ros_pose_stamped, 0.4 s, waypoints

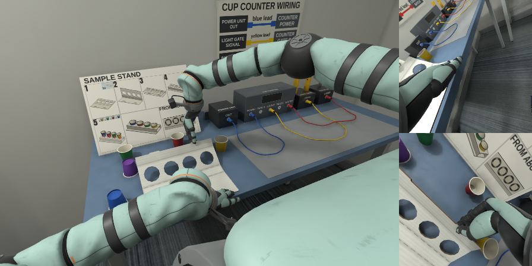R 586 4 80, -51 0 -86, 86 0 -51, 0, tips 13 34 104, 18 43 106, 6 44 104. L 330 32 -4, -11 -6 -99, -69 72 4, 25, tips 46 -87 62, 22 -120 81, 4 -129 86. Base. Camera 53 185 444, 80 -31 -51, -38 -93 -4
right_pose: {position: {x: 0.5858, y: 0.0044, z: 0.0804}, orientation: {x: -0.681, y: -0.683, z: 0.189, w: 0.188}}
right_gripper: {position: 0.0000}
right_thumb: {thumb_x: 0.0132, thumb_y: 0.0341, thumb_z: 0.1039}
right_index: {index_x: 0.0184, index_y: 0.0432, index_z: 0.1058}
right_middle: {middle_x: 0.0055, middle_y: 0.0441, middle_z: 0.1043}
left_pose: {position: {x: 0.3301, y: 0.0318, z: -0.0036}, orientation: {x: 0.375, y: -0.925, z: 0.006, w: 0.062}}
left_gripper: {position: 0.0246}
left_thumb: {thumb_x: 0.0465, thumb_y: -0.0874, thumb_z: 0.0625}
left_index: {index_x: 0.0222, index_y: -0.1203, index_z: 0.0812}
left_middle: {middle_x: 0.0037, middle_y: -0.1289, middle_z: 0.0858}
base: {forward: 0.0000, left: 0.0000, turn_left: 0.000}

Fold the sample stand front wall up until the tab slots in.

right_pose: {position: {x: 0.5700, y: 0.0041, z: 0.0924}, orientation: {x: -0.694, y: -0.696, z: 0.130, w: 0.131}}
right_thumb: {thumb_x: 0.0170, thumb_y: 0.0623, thumb_z: 0.0887}
right_index: {index_x: 0.0150, index_y: 0.0219, index_z: 0.0947}
right_middle: {middle_x: 0.0045, middle_y: 0.0353, middle_z: 0.0994}
left_pose: {position: {x: 0.3295, y: 0.0328, z: -0.0092}, orientation: {x: 0.376, y: -0.924, z: -0.012, w: 0.071}}
left_gripper: {position: 0.0092}
left_thumb: {thumb_x: 0.0467, thumb_y: -0.0878, thumb_z: 0.0627}
left_index: {index_x: 0.0221, index_y: -0.1203, index_z: 0.0812}
left_middle: {middle_x: 0.0016, middle_y: -0.1160, middle_z: 0.0968}
